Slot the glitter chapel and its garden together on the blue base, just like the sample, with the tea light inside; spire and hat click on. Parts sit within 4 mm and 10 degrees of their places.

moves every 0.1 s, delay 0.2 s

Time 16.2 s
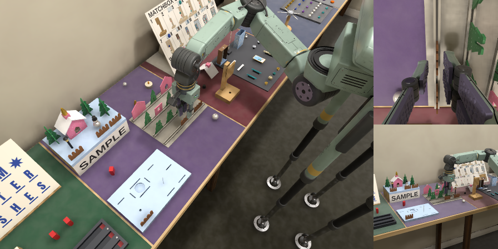C554 R498690399500600500422500563020e556627468

R500514500
hold
hold
R500500500500500500480
hold
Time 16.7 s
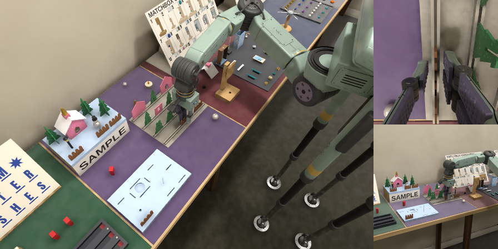C554 R498698399500600500422500562020e555631469

hold
hold
hold
hold
hold
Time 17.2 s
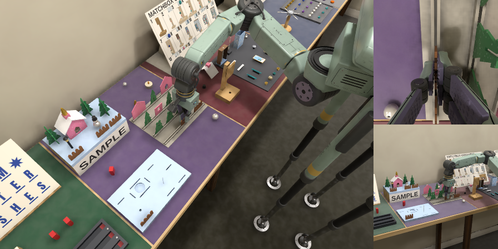C554 R498698399500600500422500562003e555631469

hold
hold
hold
R500489499
R499477497
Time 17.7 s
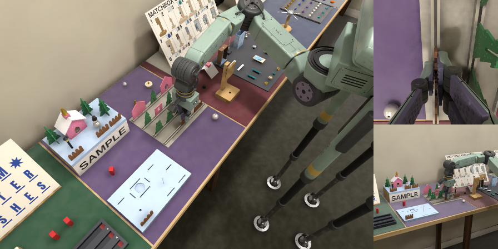C554 R498698399500600500422500562002e555631469

R498472487
R496475475
R493482461
R491488452e466495469
R491492447
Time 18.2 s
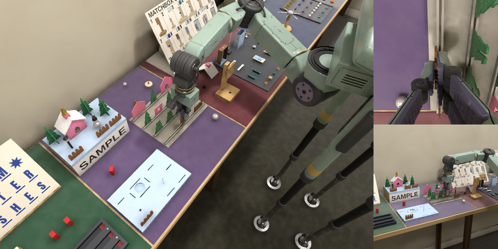C554 R497688394500600500422500562002e552626465

R491493447
R491494447
R491494446
R491494447
R491494448
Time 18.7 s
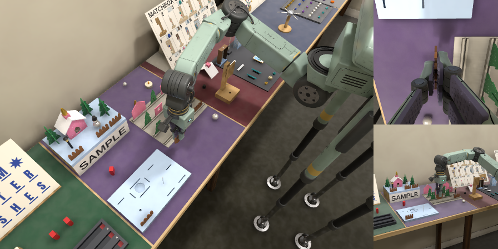C554 R492683367500600501422500562002e535623446

R491495447
R491496448
R492501454
R494509462
R496519475
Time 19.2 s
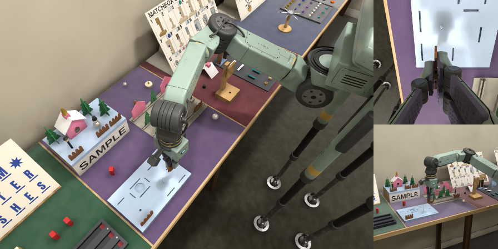C554 R488680339501600501422500562002e523622421

R497525487
R498527496
R500524499
R501516500
hold
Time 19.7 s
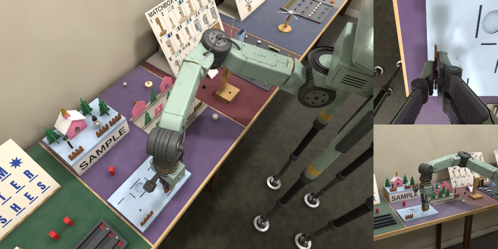C554 R485690327500600500422500562002e519627411

hold
hold
R500501501
R499502501
R499504500
R499505500
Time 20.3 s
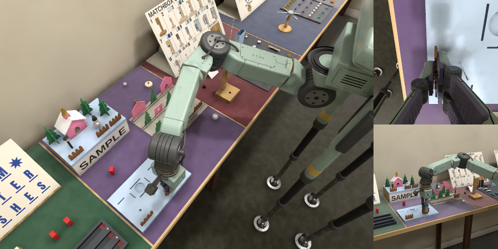C554 R486694327500600500422500562002e518628411

R500505500
R500504500
R500504500
R500505500
R500505500
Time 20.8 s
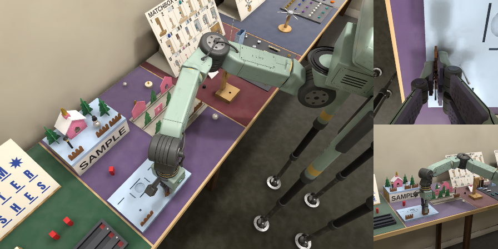C554 R486696327500600500422500562002e518630411

R500505500
R500504500
hold
hold
hold
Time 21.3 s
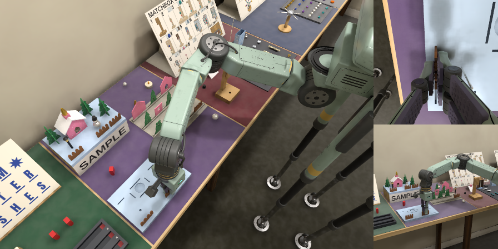C554 R486698327500600500422500562002e518631411

R500501500500500500514
R500501500500500500508
hold
hold
R500497500
R500487500
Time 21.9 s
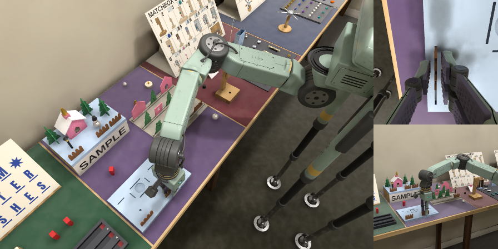C554 R486698327500600500422500562014e518631411

R500475501
R501466504
R503466511500500500506
R507474526
R512486542
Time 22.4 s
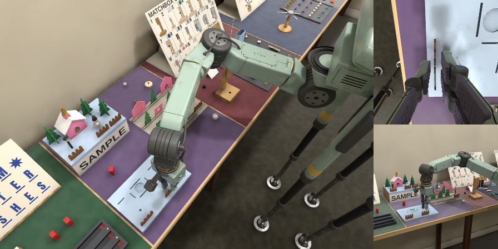C554 R486687328500600500422500562014e519626412

R515496553
R517501555
R517503557
R517503556
R517503556
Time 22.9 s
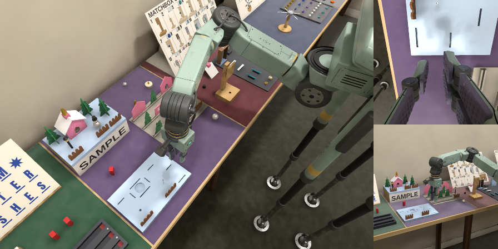C554 R493682352499600500422499562020e527621433

R517503556
R517504558e538508544
R517504558
R517503557
R517503558
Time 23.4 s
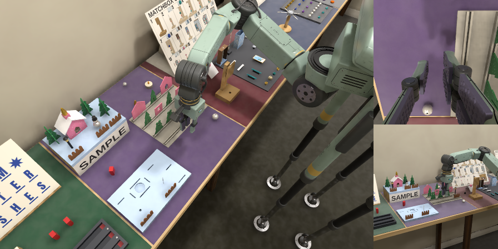C554 R501684382499600500422499562020e545623458

R516503555
R515504552
R512507540
R508511527
R504509512
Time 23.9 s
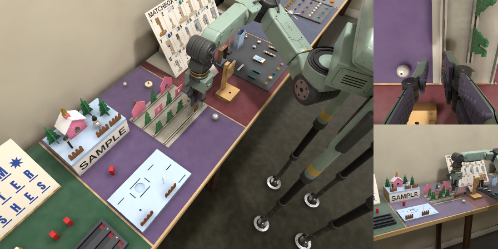C554 R510685410499600499422500562020e569627476

R501504504
hold
hold
R499509502
R499519503
R499524502
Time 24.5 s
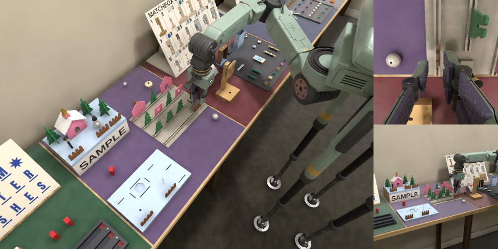C554 R511688415500600500422500562020e576629479

R499521500
R500513500
hold
hold
R500500500500500500480
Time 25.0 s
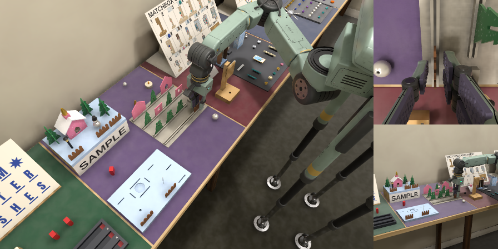C554 R511698416500600500422500562020e575634480

hold
hold
hold
hold
hold
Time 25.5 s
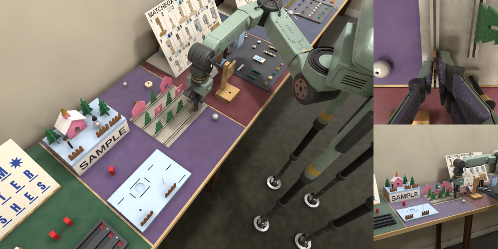C554 R511698416500600500422500562003e575634480

hold
hold
hold
hold
R500487499
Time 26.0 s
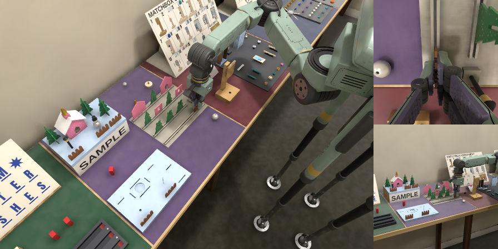C554 R511698416500600500422500562002e575634480

R499474498
R498468490
R496470479
R492479462
R489489449
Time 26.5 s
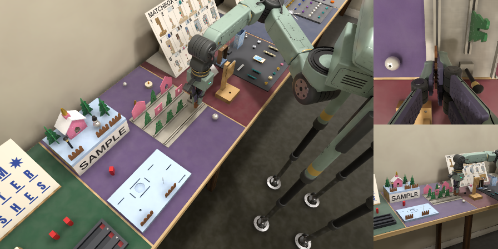C554 R510688413499600500422500562002e574630478

R488497443e452493471
R488499443
R488500443
R487500442
R488502442
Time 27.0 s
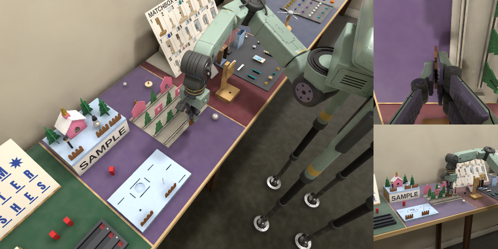C554 R504683386500600501422500562002e553623465

R488503441
R488504442
R488506444
R489509448
R490513455
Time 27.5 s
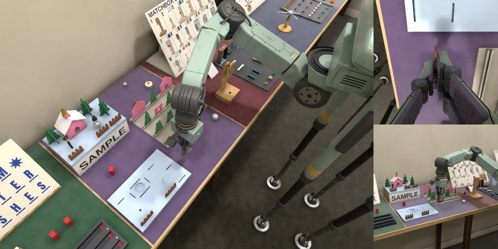C554 R498685355501600501422500562002e532621441

R493518471
R496522486
R498516497
hold
hold
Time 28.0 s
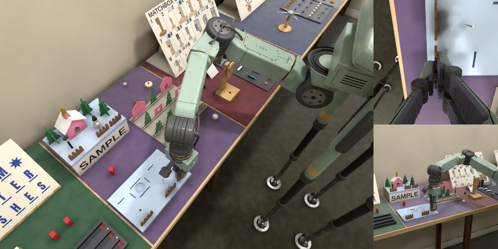C554 R495693338500600500422500562002e523625424

hold
hold
R500502500
R500503500
R500504500
R500505500
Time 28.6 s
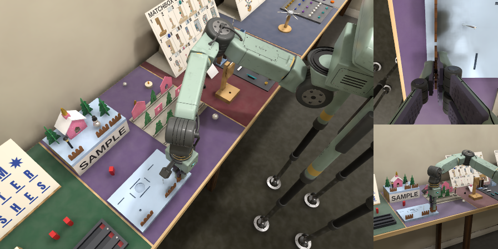C554 R495694339500600500422500562002e523626424

R500505500
R500505500
R500505500
R500505500
R500504500
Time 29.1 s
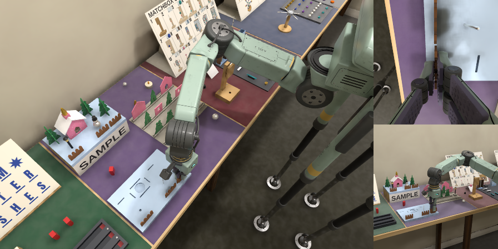C554 R495696339500600500422500562002e522627424

R500504500
R500503500
hold
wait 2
R500501500500500500514
R500501500500500500508
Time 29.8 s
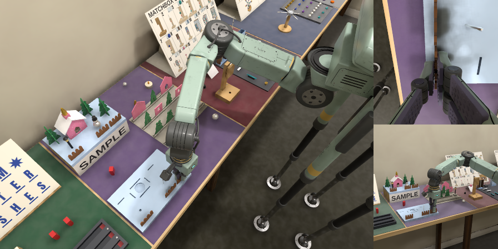C554 R495698339500600500422500562002e522628424

hold
hold
R500498500
R500488500
R500477501
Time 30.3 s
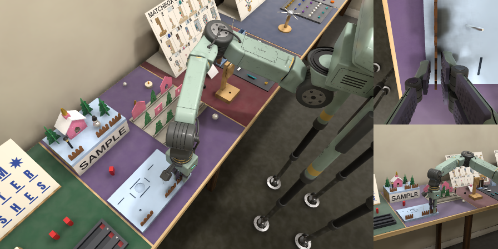C554 R495698339500600500422500562014e522628424

R502469504
R505469511500500500526
R512478524
R519490537
R523500545e523501545
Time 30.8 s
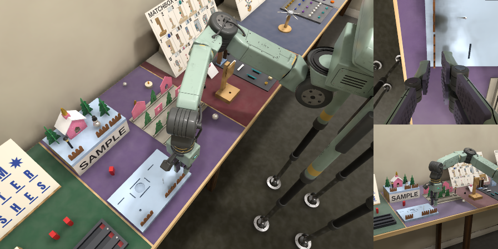C554 R496685342499600500422500562017e525622426

R524505548
R525507550
R525507549
R526507549
R525507549
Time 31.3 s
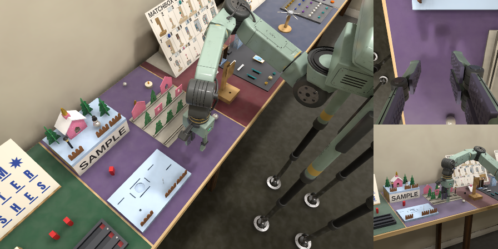C554 R508686366499600500422499562040e537621449

R525507549
R525507549
R525507548
R523507545
R517509534
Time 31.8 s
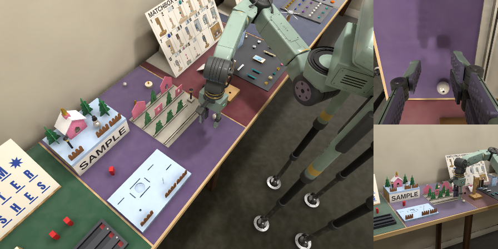C554 R522689392499600499422499562040e561625471

R511511523
R505508511
hold
hold
R500500500
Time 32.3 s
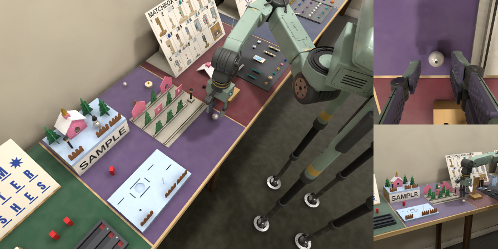C554 R528693405499600500422500562040e579629480

R500501500
R500509501
R499517501
R499521501
R500520500e496513501
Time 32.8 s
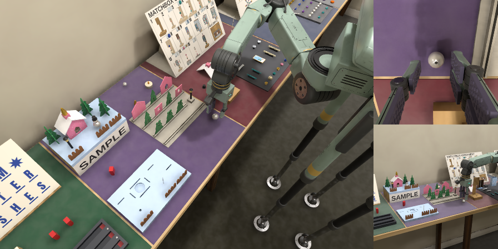C554 R528696405500600500422500562040e579630480

R501513500
hold
hold
R500499500500500500460
hold
hold
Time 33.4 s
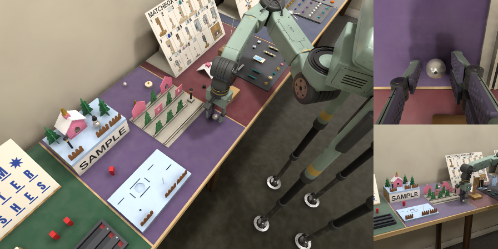C554 R528703405500600500422500562040e578634481

hold
hold
hold
hold
hold
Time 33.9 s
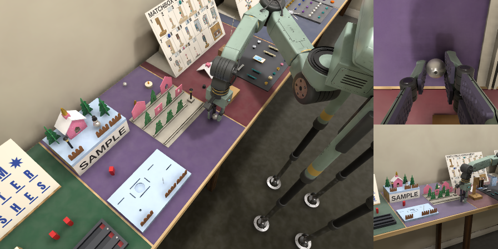C554 R528702405500600500422500562023e578634481

hold
hold
R499489499
R498478497
R493474487
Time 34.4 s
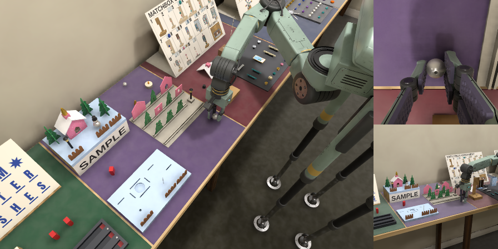C554 R528702405500600500422500562022e578634481

R487476475
R481479464
R477482457
R476485454
R476486453
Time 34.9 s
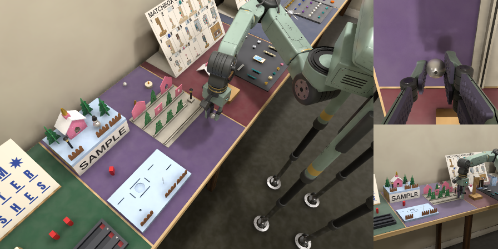C554 R523691396500600500422500562022e567627475

R476488453
R476489454
R476490454
R478492457
R482497466
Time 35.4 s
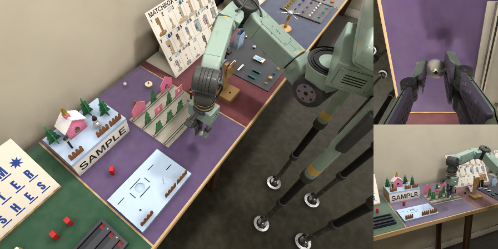C554 R511683371500600500422500562022e544620455

R488501478
R494502489
R498501496
R499500500500500500500
hold
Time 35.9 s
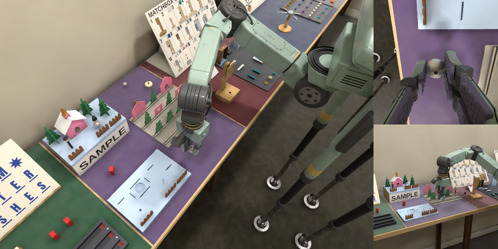C554 R503682356500600500422500562022e533619441

R500500500
hold
B502504500
B505512500
B508522500
B511530500
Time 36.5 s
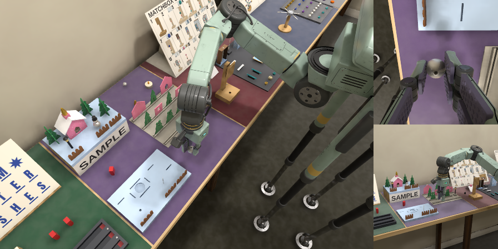C554 R502682356500600500422500562022e532619441

B513535500
B514536500
B514537500
B513534500
B511529500
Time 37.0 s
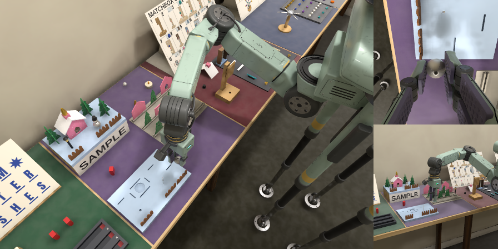C554 R490682344500600500422500562022e520619429

B509522500
B505513500
hold
hold
hold
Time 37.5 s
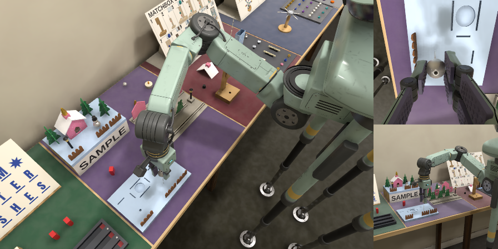C554 R479682334500600500422500562022e509619419

hold
hold
hold
R500499500e498504500
Re497509501
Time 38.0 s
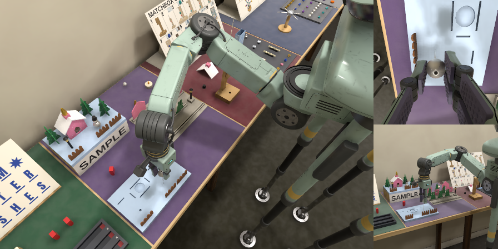C554 R479682335500600500422500562022e510619420

R500504499e495513500
R500509499e495515501
R500508499
hold
hold
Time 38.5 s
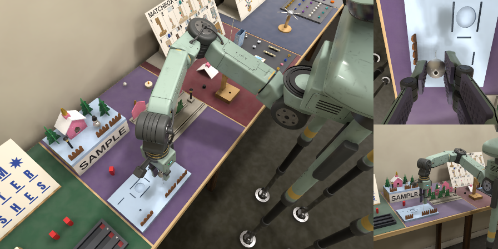C554 R479683334500600500422500562022e508624420

hold
R500501500
R500503500
R500504500
R500505500
R500505500
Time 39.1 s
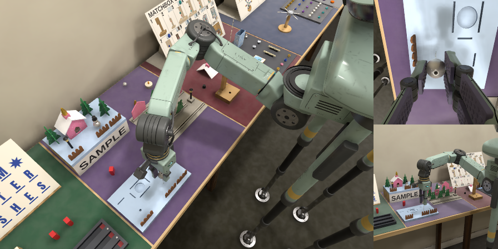C554 R479685334500600500422500562022e507625420

R500505500
R500506500
R500506500
R500505500
R500505500
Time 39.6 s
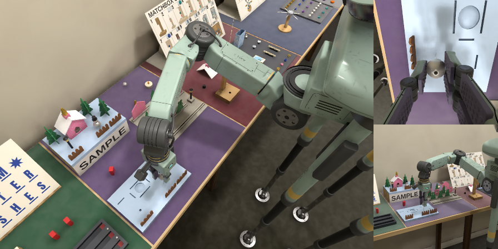C554 R479687334500600500422500562022e507626420

R500506500
R500506500
R500505500
R500505500
R500506500
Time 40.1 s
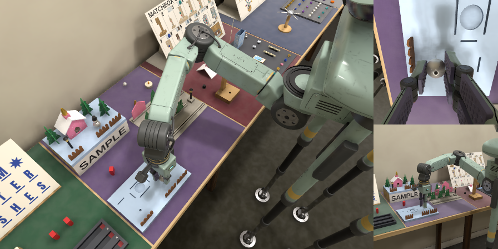C554 R479690334500600500422500562022e507627420

R500506500
R500506500
R500505500
R500506500
R500506500
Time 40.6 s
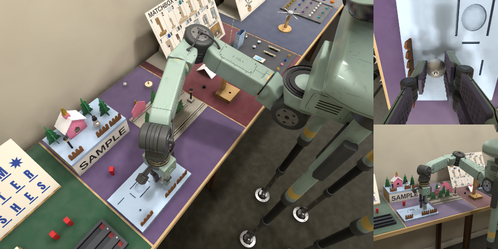C554 R479693334500600500422500562022e506629420

R500505500
R500505500
R500506500
R500506500
R500505500
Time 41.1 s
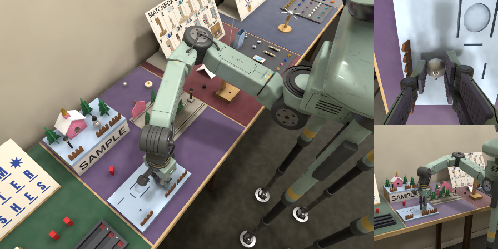C554 R479696334500600500422500562022e506630420

R500505500
R500504500
hold
hold
R500502500500500500514
